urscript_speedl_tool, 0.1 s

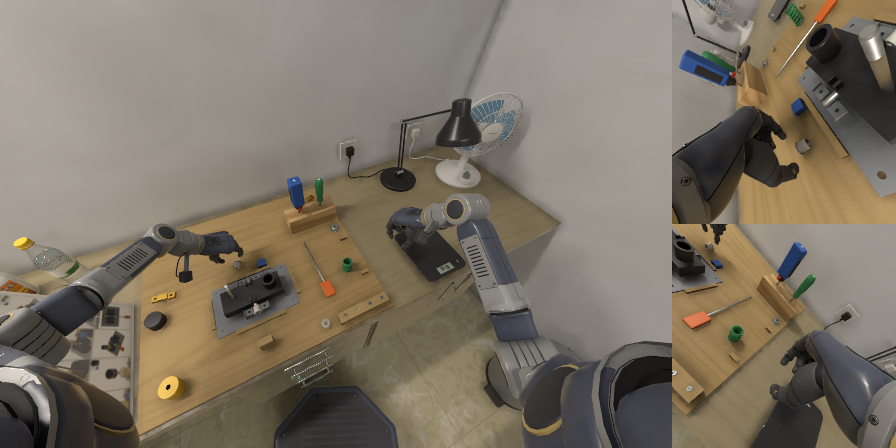R 183 574 419, -1 100 -1, -67 0 74, 19, tips 15 23 125, 15 71 126, 6 43 74, -10 40 66, -21 39 59. L -353 694 434, -10 97 20, -90 0 -44, 26, tips 15 -18 124, 15 -75 126, 6 -43 74, -10 -41 65, -21 -39 60. Base. Head -2 50. Camera 758, 0 77 64, 100 0 0

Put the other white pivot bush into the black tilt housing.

speedl(in_tool([0.000, 0.000, 0.000, 0.00, 0.00, 0.00]), a=5) # right
rq_move(204) # right
set_thumb([0.000, 0.000, 0.000]) # right
set_index([0.000, 0.000, 0.000]) # right
set_middle([0.000, 0.000, 0.000]) # right
set_ring([0.000, 0.000, 0.000]) # right
set_little([0.000, 0.000, 0.000]) # right
speedl(in_tool([0.002, 0.004, 0.014, -0.01, 0.04, 0.00]), a=5) # left
rq_move(186) # left
set_thumb([0.000, 0.000, 0.000]) # left
set_index([0.000, 0.000, 0.000]) # left
set_middle([0.000, 0.000, 0.000]) # left
set_ring([0.000, 0.000, 0.000]) # left
set_little([0.000, 0.000, 0.000]) # left
set_base([0.000, 0.000, 0.00])
set_head([0.00, 0.00])
